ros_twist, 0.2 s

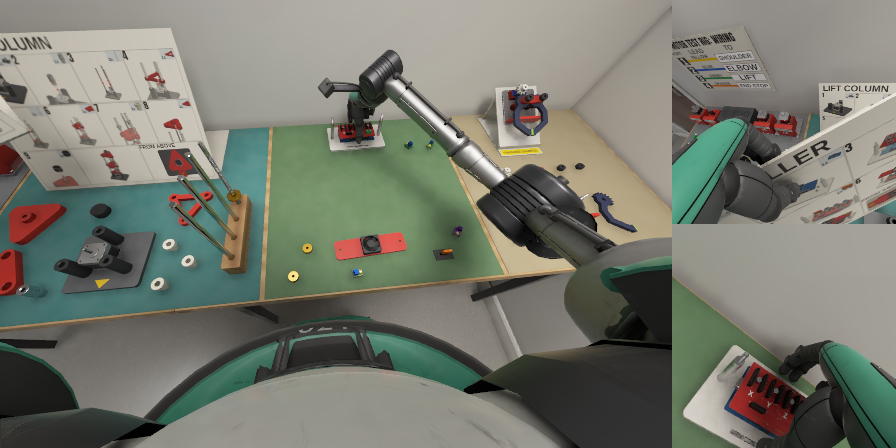R 647 -122 890, 1 -2 -100, 100 3 1, 72, tips 15 3 124, 24 90 125, 6 90 125, -10 40 64, -22 40 57. L 344 626 1323, 7 -27 -96, -79 -60 11, 0, tips 16 -35 124, 22 -47 124, 5 -48 123, -12 -47 122, -28 -49 109. Base. Head -6 56. Camera 109 -7 1312, 48 -6 -87, -10 -99 1

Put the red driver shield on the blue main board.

right_twist: {linear: {x: -0.004, y: -0.002, z: 0.003}, angular: {x: 0.00, y: 0.00, z: 0.00}}
right_gripper: {position: 0.072}
right_thumb: {thumb_x: 0.000, thumb_y: 0.000, thumb_z: 0.000}
right_index: {index_x: 0.000, index_y: 0.000, index_z: 0.000}
right_middle: {middle_x: 0.000, middle_y: 0.000, middle_z: 0.000}
right_ring: {ring_x: 0.000, ring_y: 0.000, ring_z: 0.000}
right_little: {little_x: 0.004, little_y: 0.000, little_z: 0.008}
left_twist: {linear: {x: 0.000, y: 0.000, z: 0.000}, angular: {x: 0.00, y: 0.00, z: 0.00}}
left_gripper: {position: 0.000}
left_thumb: {thumb_x: 0.000, thumb_y: 0.000, thumb_z: 0.000}
left_index: {index_x: 0.000, index_y: 0.000, index_z: 0.000}
left_middle: {middle_x: 0.000, middle_y: 0.000, middle_z: 0.000}
left_ring: {ring_x: 0.000, ring_y: 0.000, ring_z: 0.000}
left_little: {little_x: 0.000, little_y: 0.000, little_z: 0.000}
cmd_vel: {linear: {x: 0.000, y: 0.000}, angular: {z: 0.00}}
head: {pan: 0.00, tilt: 0.00}
